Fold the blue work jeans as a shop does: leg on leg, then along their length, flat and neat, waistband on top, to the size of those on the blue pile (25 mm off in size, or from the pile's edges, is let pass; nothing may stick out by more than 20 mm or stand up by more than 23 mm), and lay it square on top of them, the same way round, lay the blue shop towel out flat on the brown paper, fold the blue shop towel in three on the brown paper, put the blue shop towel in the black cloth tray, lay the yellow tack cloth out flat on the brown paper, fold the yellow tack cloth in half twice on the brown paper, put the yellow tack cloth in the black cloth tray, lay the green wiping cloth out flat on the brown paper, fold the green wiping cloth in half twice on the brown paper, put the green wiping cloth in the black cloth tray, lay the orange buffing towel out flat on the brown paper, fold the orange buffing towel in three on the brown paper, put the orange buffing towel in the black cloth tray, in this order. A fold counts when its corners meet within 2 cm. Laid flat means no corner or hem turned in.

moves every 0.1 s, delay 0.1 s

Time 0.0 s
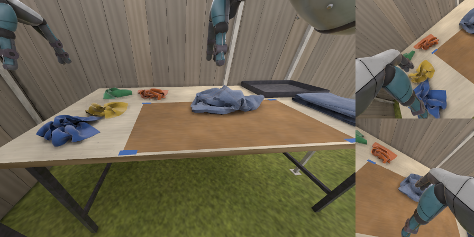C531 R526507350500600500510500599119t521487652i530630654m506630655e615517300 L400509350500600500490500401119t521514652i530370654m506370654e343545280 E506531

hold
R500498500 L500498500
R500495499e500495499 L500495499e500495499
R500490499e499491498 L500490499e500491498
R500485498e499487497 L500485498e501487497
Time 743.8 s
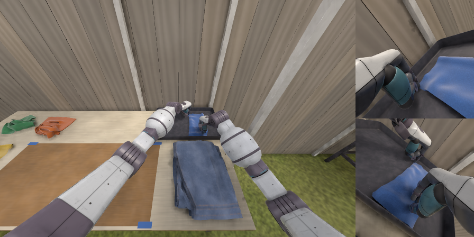C542 R544665401500600502487498599009t522544653i530573654m506574655e600638275 L521665455520593531449537422000t530446600i527449650m509446593e448615316 E500542

L494491499i498492504
L493490499i499493503
L492491499
L492491499i500501500
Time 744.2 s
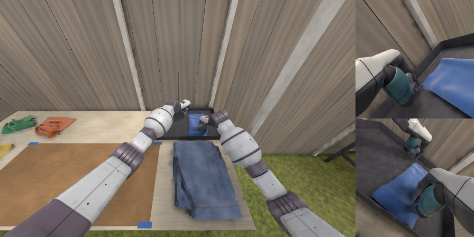C542 R544665401499600502487498599009t522544653i530573654m506574655e600638275 L519662454520593531449537422000t530445600i526441653m509446593e444616316 E500542

L494493499i500501500
hold
hold
hold
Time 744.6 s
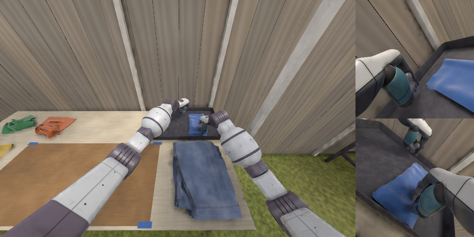C542 R544665401499600502487498599009t522544653i530573654m506574655e600638275 L517658454520593531449537422000t530445600i526440654m509446593e442617315 E500542

hold
R501500500
R501498500
R500497500
R500496500
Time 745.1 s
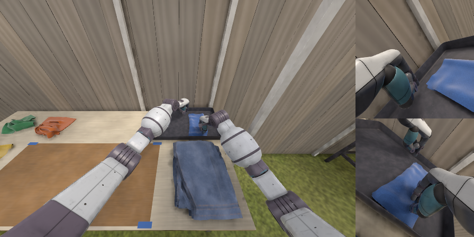C542 R545665401500600502487498599010t522543653i530573654m506574655e601638275 L517659453520593531449537422000t530446600i526440654m509446593e442617315 E500542

hold
Rt500498501i500502501m500501500
R500500500t500498501
Rt500498500i500502500
L499500498500501500500
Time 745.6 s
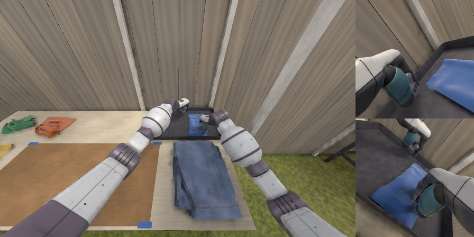C542 R545664401500600502487498599013t522542654i530574655m506575655e601637276 L517658453520593531449537422000t530446600i526440654m509446593e442616315 E500542

R500498499t500496500i500504500m500504500 L494499488501506498500
R500495499t500493500i500507500m500507500 L488498478502512497500
R499494500t500490500i500510500m500510500 L484498474503515497500
R499494500t500489500i500511500m500511500 L485496474503516496500
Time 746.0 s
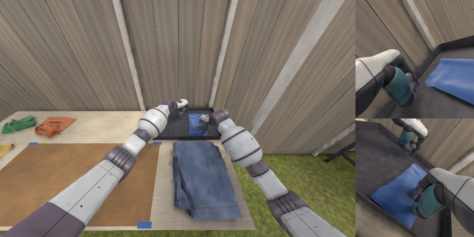C542 R544663401499600502487498599020t521538654i530578655m506578655e601637276 L514658448524592531443539428000t530446600i526440654m509446593e434619312 E500542

R500495500t500488500i500512500m500511500 L486497473502516496500
R501495502t500488500i500511500m500511500 L487497473502516496500
R499494508500501500500t500488500i500511500m500511500 L490499471502516496500e479507488
R497494516501502500500t500489500i500510500m500510500 L492502468502516495500
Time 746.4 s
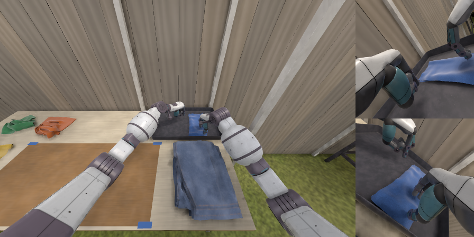C542 R545660401500600502487498599047t521525653i530592655m506592655e601636277 L508656437535589529430545444000t530446600i526440654m509446593e422623307 E500542

R496494522501503500500 L494503467502516494500
R496496526501504500500 L495504467502516494500
R495496530501504500500 L497503472501513495500
R494498533501504500500 L498502479501510496500
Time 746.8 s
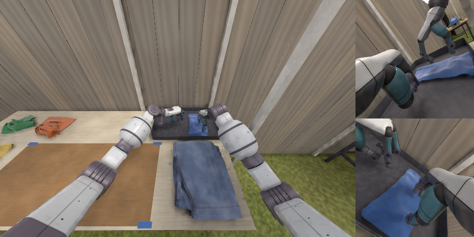C542 R543657410499600503491497600067t521514654i530602655m506602655e596635284 L506657422547585523423552464000t530446600i526440654m509446593e416628300 E500542

R493500537501504499500 L499502488500506497500
R493504541501504499500
R492504544501504500500
R493504541501503500500
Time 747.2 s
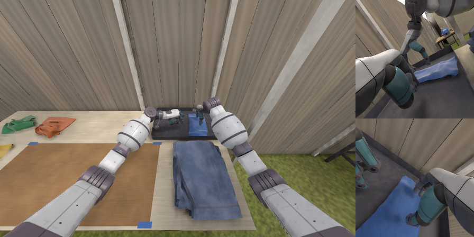C542 R540657426500600503497497600068t521514654i530602655m506602655e586629296 L506657416552583520422556471000t530446600i526440654m509446593e415630298 E500542

R495502525
hold
hold
L501499499
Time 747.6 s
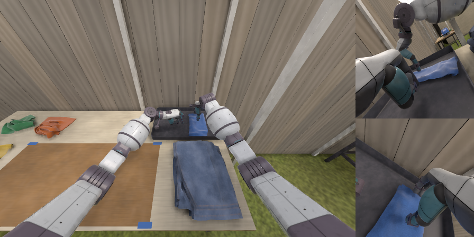C542 R538659437500600503500497600068t521514654i530602655m506602655e579624303 L506658416553583519422556471000t530446600i526440654m509446593e416630298 E500542

hold
hold
hold
hold
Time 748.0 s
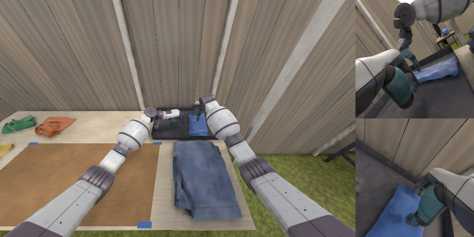C542 R538658437500600504500496600068t521514654i530602655m506602655e579625303 L506657416553583519422556471000t530446600i526440654m509446593e415630298 E500542

L499500499
hold
hold
hold
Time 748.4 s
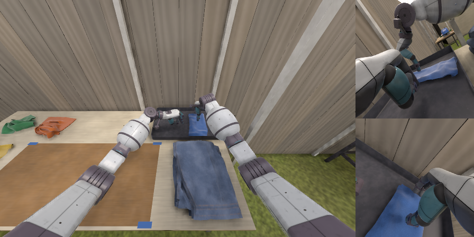C542 R538658437500600504500496600068t521514654i530602655m506602655e579625303 L506657416553583519422556471000t530446600i526440654m509446593e415630298 E500542

R500503501
R500506500
R500508500
R500508500
R500508500
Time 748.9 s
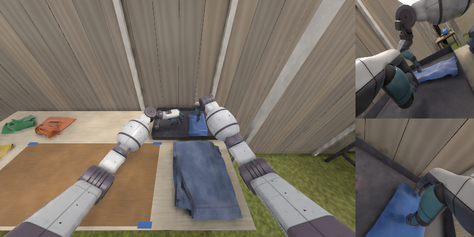C542 R538661438500600504500496600068t521514654i530602655m506602655e579625303 L506657416553583519422556471000t530446600i526440654m509446593e415630298 E500542

R500508500
R500508500
R500507500
R501505500
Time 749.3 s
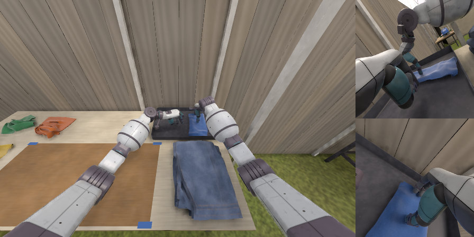C542 R538664438500600504500496600068t521514654i530602655m506602655e578626302 L506657416553583519422556471000t530446600i526440654m509446593e415630298 E500542

hold
hold
R500503500
hold
R500503501499501500500
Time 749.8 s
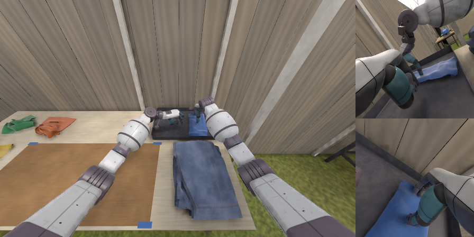C542 R539665438500600503500497600068t521514653i530602655m506602655e578626303 L506657416553583519422556471000t530446600i526440654m509446593e415630298 E500542

R500503502498501500500
R500503504
R500502505t500501499
R500502505
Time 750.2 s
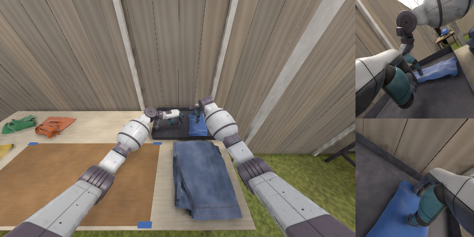C542 R539665439500600501501499600069t521513653i530602655m506602655e577625304 L506657416553583519422556471000t530446600i526440654m509446593e415630298 E500542

R500502506
R500502506t500501500
R500502506
R500502506m500501500
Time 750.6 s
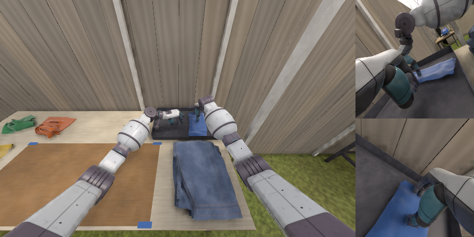C542 R539665441500600502501498600068t521514653i530602655m506602655e576623306 L506657416553583519422556471000t530446600i526440654m509446593e415630298 E500542

R500502506
R500502506t500501501
R500502505
R500502503m499501500
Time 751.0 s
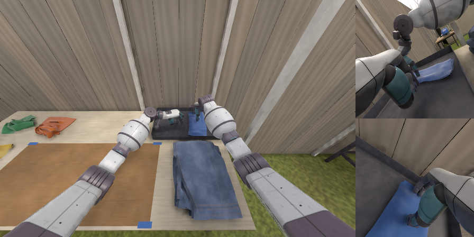C542 R539665443500600502501498600068t521513653i530602655m506602654e574622308 L506657416552583519422556471000t530446600i526440654m509446593e415630298 E500542

Rt501502500
hold
Ri500501500
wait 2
R501501500
R501499500m501500500
R500497501
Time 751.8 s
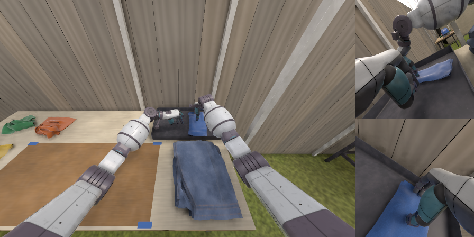C542 R539665444500600502501498600068t522514653i530602654m505603654e574621308 L506657416553583519422556471000t530446600i526440654m509446593e415630298 E500542

R500496501
R500497500t500499500
hold
Ri500499500
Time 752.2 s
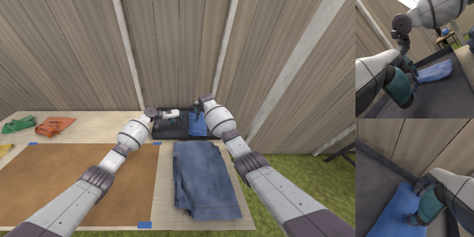C542 R539663444500600502501498600068t522515653i530602655m506603654e574621308 L506657416553583519422556471000t530446600i526440654m509446593e415630298 E500542

hold
R500498499t500502500i500498500m500498500 L498499499500500501500
R502491493501499500500t500505500i500495500m500495500e511503495 L485489496499497503500
R503484487503498500500t500509500i500492500m500492500 L470478492498493505500
R504480483504497500500t500511500i500490500m500490500 L462473489497491506500
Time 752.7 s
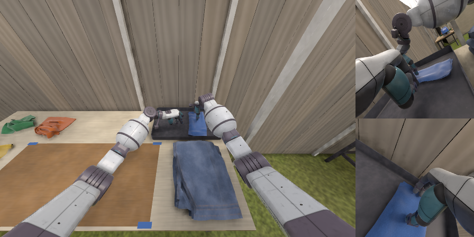C542 R539662443500600502500498600065t522516653i530600655m506601654e576621307 L503656415550584520422554469000t530446600i526440654m509446593e412630296 E500542

R504478481504497500500t499500500i500499500m499500500 L463475488497491505500e458488487
R508479474504497500500t500506499i500496499m500498499 L471481491498493504500
R512480466505495501500t500499500i500499500m500499500 L480488493498494503500
R514481461506494502500t500504500i500495500m500495500 L484492494498494503500
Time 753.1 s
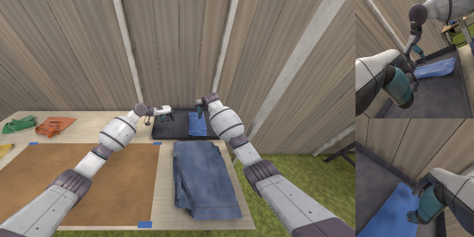C542 R541652435500600510496490599052t521522653i530594654m506595654e586626300 L488646412541589523422546457000t530446600i526440654m509446593e395626292 E500542

R514478460506494501500t500503500 L484490495498494503500
R513476459506494501500t500501500i500499500m499500500 L484490494498495503500
R512477460506494501500t500510498i500494499m500497499 L483492493498495503500
R513478460506494501500t499500500i500499500m500499500 L483492494498494503500
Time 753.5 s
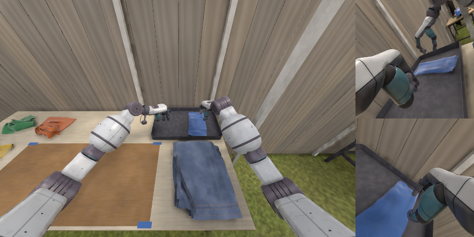C542 R547642417498598520487480597044t522526653i530589654m506591654e600632284 L480642409534591523424541449000t530446600i526440654m509446593e387623288 E500542

R513480463505495501500t500502500i500499500 L485492495498495503500
R508488477503496501500t501506500i500496500m500497500 L491495497498497502500
R503497492500498501500t500498500i500501500m500501500
Rt500498500m500499500e504497501 L500501501500500500500
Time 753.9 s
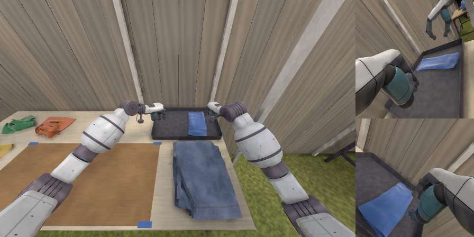C542 R551634403495596528480471594038t521530653i530587654m506589654e611634271 L473638407529593523427537443000t530446600i526440654m509446593e382621287 E500542

hold
hold
hold
hold
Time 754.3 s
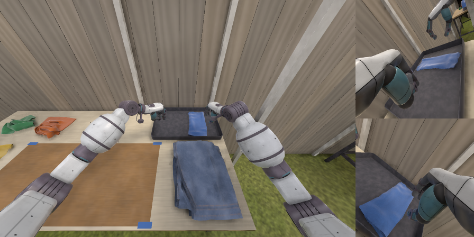C542 R552634403494596527480472594040t521528653i530588654m506589654e612633271 L474639406529593523427537443000t530446600i526440654m509446593e382621286 E500542

R500500500
R500500500 L500500500
hold
L500499499
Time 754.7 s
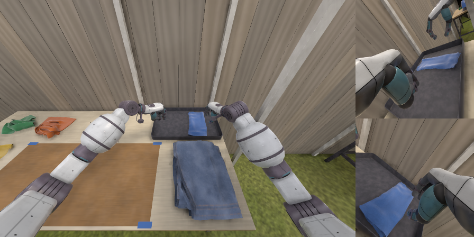C542 R552634403494596527480472594040t521528653i530588654m506588654e612633271 L474638406529593523427537443000t530446600i526440654m509446593e382621286 E500542

hold
hold
R505491483501501500500 L507500503500497500500
R511483467502502500500 L514500505500494500500
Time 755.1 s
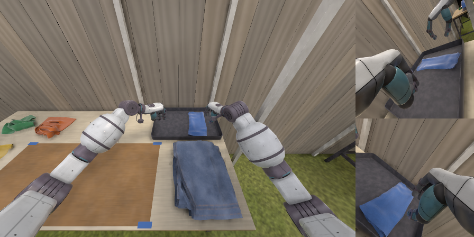C542 R552634403494596527480472594040t521528653i530588654m506588654e612633271 L474638406529593523427537443000t530446600i526440654m509446593e382621286 E500542

R514479459502502501500 L518499504500492500500
R514481459502502501500 L519499505500491500500
R513487462500503500500 L526502511500489500500
R513493466499503500500 L534505517501487500500
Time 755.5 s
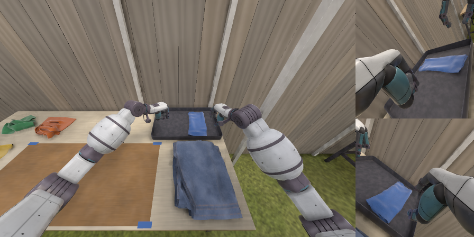C542 R556626387494595531483469593040t521528653i530588654m506588654e620633259 L480638409527593526434537435000t530446600i526440654m509446593e387624288 E500542

R514497468498503500500 L540506520501485501500
R515498468498504500500 L543506520500484501500
R515498467498504499500 L544505519501483501500
R514498468498503499500 L543506519501483501500
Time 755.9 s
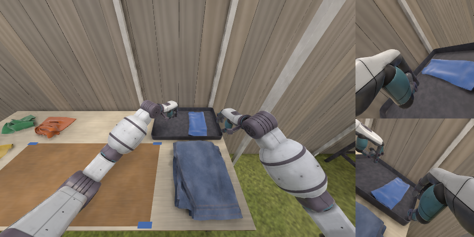C542 R562624372496595530488470595040t521528653i530588654m506588654e627632247 L496640417521593530449537422000t530446600i526440654m509446593e406631292 E500542

R510499474498502500500 L543507518502484501500e553507511
R508500482498502500500 L543509518502485501500e538495517
R505500491 L542512517503487501500e535492517
R503500497 L542513517503487501500
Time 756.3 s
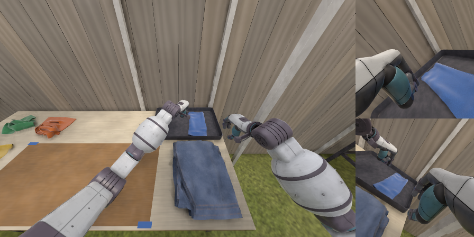C542 R567623360497596528492472596040t521528653i530588654m506588654e632630237 L515643425514593534468537413000t530446600i526440654m509446593e427633298 E500542

R503501498 L543515515503487500500e555500504
R504500497 L544515514503488500500
R503499497 L544515515503488501500e546486513
R502500498 L544516515503488501500e537474523
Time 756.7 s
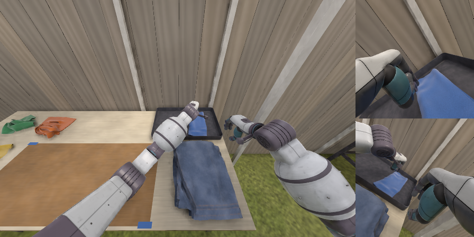C542 R569623359498596527492472596040t521528653i530588654m506588654e633629235 L533650432507592539485540410000t530446600i526440654m509446593e449631302 E500542

R502500498 L542515516503487500500e537466526
R502500498 L538514515503488500500e540463524
L523508510502493500500
hold
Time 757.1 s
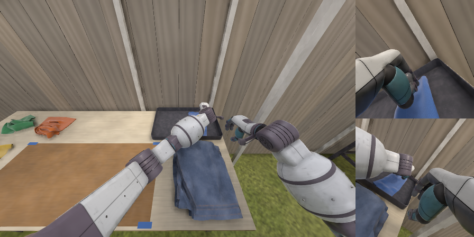C542 R570623358498596527492473596040t521528653i530588654m506588654e634629234 L551656439500590543501543410000t530446600i526440654m509446593e467618311 E500542

L499500500
hold
hold
hold
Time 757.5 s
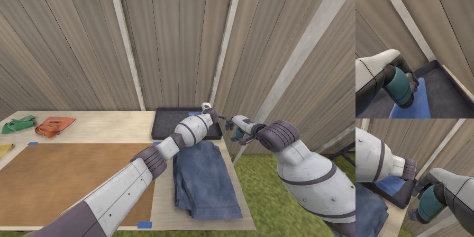C542 R570623358498596527492473596040t521528653i530588654m506588654e634629234 L553657440499590544503544410000t530446600i526440654m509446593e469616313 E500542

R501501501 L501501501
hold
R500500500
hold
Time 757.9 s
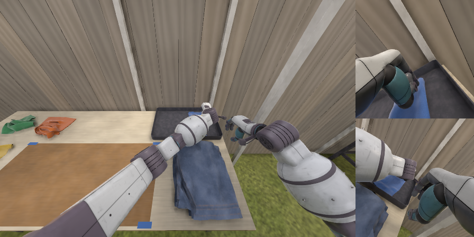C542 R570623358498596527492473596040t521528653i530588654m506588654e634629234 L553657440499590544503544410000t530446600i526440654m509446593e469616313 E500542

hold
hold
R498500502t500495500i500504500m500504500 L485489493499503501500e466496510
R496499503500499500500t500492500i500508500m500508500 L470478486498507501500e434491517
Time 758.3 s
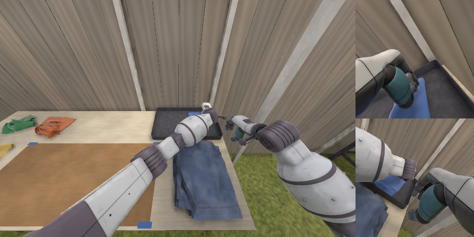C542 R570623358498596527492473596040t521528653i530588654m506588654e634629234 L552656439499590543503543410000t530446600i526440654m509446593e469616313 E500542

R493498503t500489500i500511500m500511500 L461474484497509500500e429493512
R493498503t500488500i500511500m500511500 L462475483496509499500
R496499503i500508500m500508500 L464475483496509500500e443497500
R498499503500499500500 L466473483496509500500
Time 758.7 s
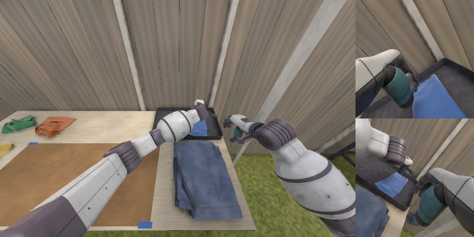C542 R568622359497596528491472596065t521516653i530601654m506601654e634629236 L537645432504591541491541409000t530446600i526440654m509446593e443614317 E500542

R497499503 L465475483497509500500e452499493
R496498503 L462479482497508500500
R496498503501499500500 L459485482497506500500
R498499503 L458488481498504500500
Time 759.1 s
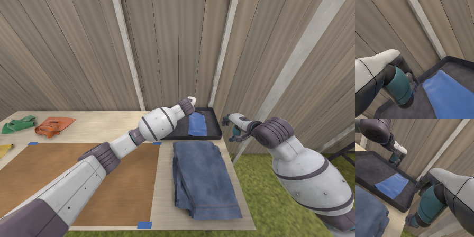C542 R566622361497596528490472596070t521513653i530603654m505603654e632630238 L521635425508593537480538410000t530446600i526440654m509446593e420613314 E500542

R499500503500499500500 L458492480499504500500e452495485
R499499503500499500500 L459492480499504500500
R499499503501499500500 L458492479498504500500
R498500503501499500500 L457493479498504500500
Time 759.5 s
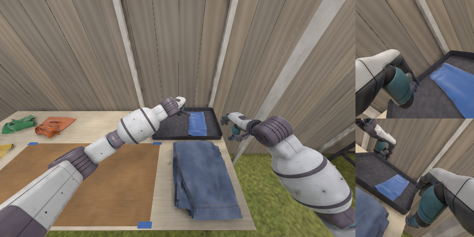C542 R566621362496596528488471595071t521513653i530603654m505603654e632629240 L503631416510593536475537411000t530446600i526440654m509446593e400612308 E500542

R498499504 L457492479499504500500e454487479
R499499504500499500500 L458492479499504500500
R499500504501499500500 L458491480499504500500
R499500503501499500500 L459492480498504500500
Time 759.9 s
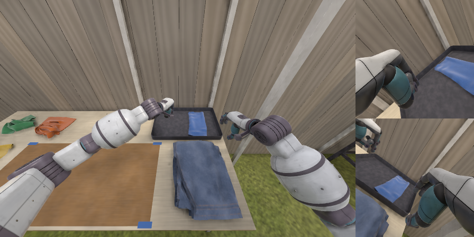C542 R565621364496596529487471595071t521513653i530603654m505603654e632630241 L485628407511593534470536412000t530446600i526440654m509446593e381607299 E500542

R499499503 L458491480498503500500e459479475
R499499503500499500500 L458492480499504500500
R498500503501498500500 L458492479499504500500
R498499503 L458493479499504500500
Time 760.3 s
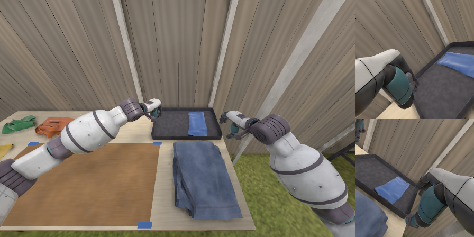C542 R564621365495595530485470594071t521513653i530603654m505603654e632629241 L467625398513594533465535413000t530446600i526440654m509446593e363600287 E500542

R499499503 L458492479499504500500
R499500504500499500500 L458492479498503500500
R498500505501498500500 L460496477499501500500e469472466
R497500507501497500500 L461499474499498500500
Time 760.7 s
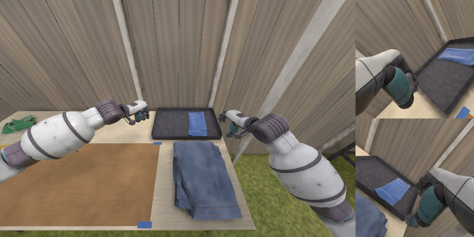C542 R564621367494595531484469594071t521513653i530603654m505603654e632629242 L449621389514594531461534414000t530446600i526440654m509446593e348589273 E500542

R497500507501496500500 L462499473499497500500
R497500507502496500500 L462499473500496500500
R496500507502496501500 L462500473500496500500
R496500507501497501500 L465500475499497500500
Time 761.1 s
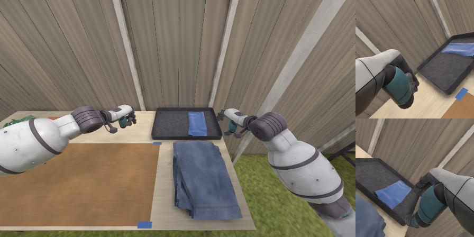C542 R562621370493594532478467592071t521513653i530603654m505603654e632629244 L432621377512594532466534413000t530446600i526440654m509446593e336578257 E500542

R498500505501498500500 L479499485499498500500
L493500495
R501501501
hold
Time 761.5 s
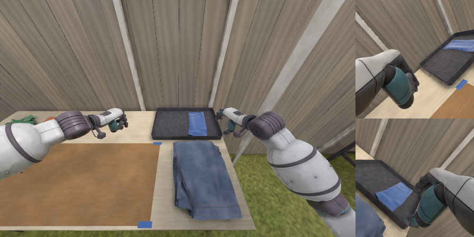C542 R561621372491594533476466591071t521513653i530603654m506603654e632628245 L424621371511594532468534412000t530446600i526440654m509446593e331570247 E500542

hold
hold
R499499499 L499500499
R498499499
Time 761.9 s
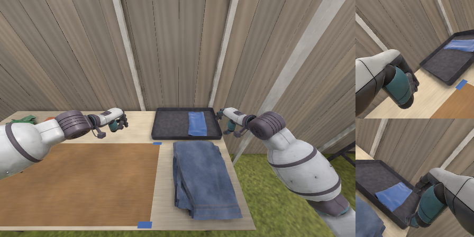C542 R561621372491594533476466591071t521513653i530603654m505603654e632628245 L424621372511594532468534412000t530446600i526440654m509446593e331570247 E500542

L499500500
hold
hold
hold
R500496500 L501496500
